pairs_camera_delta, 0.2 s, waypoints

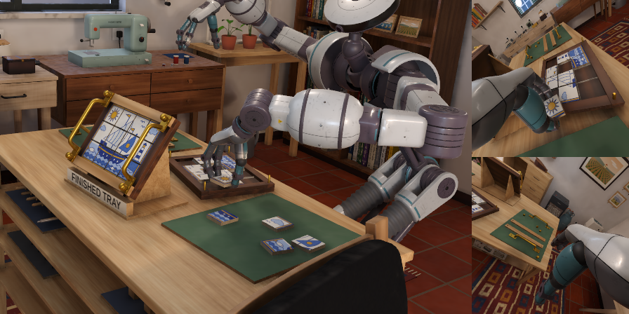R -132 -414 2400, -8 94 33, -83 12 -54, 119, tips 21 -14 152, 30 130 154, 6 130 155. L -29 53 1785, -9 94 32, 70 29 -65, 54, tips 21 -21 153, 30 -95 155, 5 -96 154. Base. Camera 693, 8 -94 -32

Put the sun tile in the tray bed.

R: position x=+0 y=+1 z=+1 rotation rx=+0.0 ry=+0.1 rz=-0.1 thumb thumb_x=+0 thumb_y=+0 thumb_z=+0 index index_x=+0 index_y=+0 index_z=+0 middle middle_x=+0 middle_y=+0 middle_z=+0 | L: position x=-12 y=-5 z=+11 rotation rx=-0.3 ry=+8.2 rz=+2.4 grip=-15 thumb thumb_x=+0 thumb_y=-6 thumb_z=-1 index index_x=+0 index_y=+4 index_z=+0 middle middle_x=+0 middle_y=+2 middle_z=+0 | base forward=+0 left=+0 turn_left=+0.0
